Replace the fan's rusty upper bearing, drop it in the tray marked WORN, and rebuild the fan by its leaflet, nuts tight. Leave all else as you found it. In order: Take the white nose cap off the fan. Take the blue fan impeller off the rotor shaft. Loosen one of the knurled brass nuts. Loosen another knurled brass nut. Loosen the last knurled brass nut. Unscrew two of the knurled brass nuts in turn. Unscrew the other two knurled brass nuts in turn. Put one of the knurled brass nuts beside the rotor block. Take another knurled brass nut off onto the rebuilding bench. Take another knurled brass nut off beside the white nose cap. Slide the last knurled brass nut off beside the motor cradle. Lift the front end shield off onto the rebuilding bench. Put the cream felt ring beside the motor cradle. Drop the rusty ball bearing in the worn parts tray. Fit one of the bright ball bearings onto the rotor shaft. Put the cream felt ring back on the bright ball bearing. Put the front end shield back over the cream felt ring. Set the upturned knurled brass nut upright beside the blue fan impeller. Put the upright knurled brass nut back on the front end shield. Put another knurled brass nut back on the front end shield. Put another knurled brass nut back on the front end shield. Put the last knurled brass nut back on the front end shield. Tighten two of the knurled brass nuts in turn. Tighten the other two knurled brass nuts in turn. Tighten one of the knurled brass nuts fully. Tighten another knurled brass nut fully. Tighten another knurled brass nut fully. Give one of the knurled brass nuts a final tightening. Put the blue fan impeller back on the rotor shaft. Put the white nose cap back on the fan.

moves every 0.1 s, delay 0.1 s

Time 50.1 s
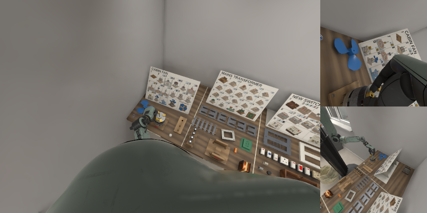C558 R488725366543589514496487599005t524539648i521574650m509553576r486551567e493666246 E483557

R502503501t500503499i500497499m500499501r500499500
R503502501501504499500t502500499i499502500r500499500
R503502502500514500500i500502500
R501501503500523500500t501500500i500501500
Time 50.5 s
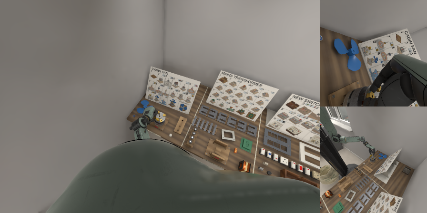C558 R488725366544589513498486599007t523538648i521574650m509553576r486551568e493666247 E483557

R500501503501527499500t501500500i499501500
R500500503501528499500t500497500i499504500
R500499503500528500500
R500500503499528500500t500497500
